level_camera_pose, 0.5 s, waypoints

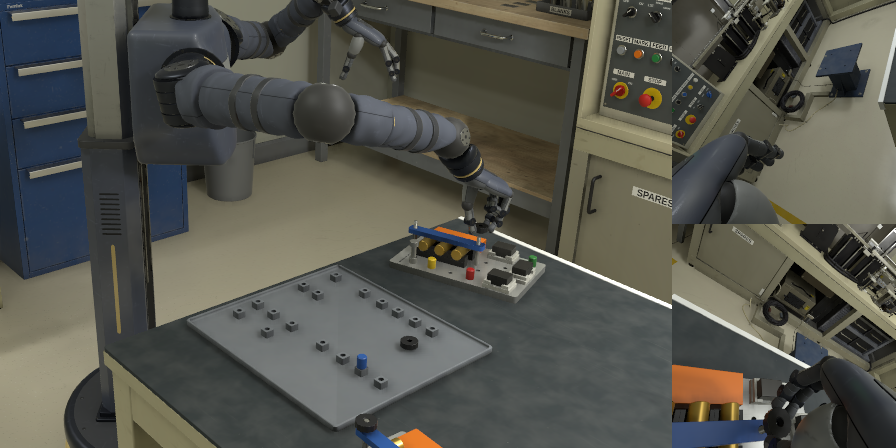R 300 703 1598, 0 100 0, 88 0 48, 22, tips 15 27 124, 24 65 125, 6 64 125, -10 43 56, -22 42 51. L 93 546 2090, 0 100 0, -100 0 -3, 96, tips 15 12 123, 21 -106 124, 4 -106 125, -12 -107 122, -28 -104 102. Base. Camera 802, 1 41 91, 100 -3 0
R575676650500600500588500548022t500500500i500500500m500500500r500500500l500500500 L523637772500600500400500497096t500500500i500500500m500500500r500500500l500500500 B500500500

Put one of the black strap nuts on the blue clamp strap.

R575677649502600501588498548008t501514497i499492498m500494498l501499501 L523637773
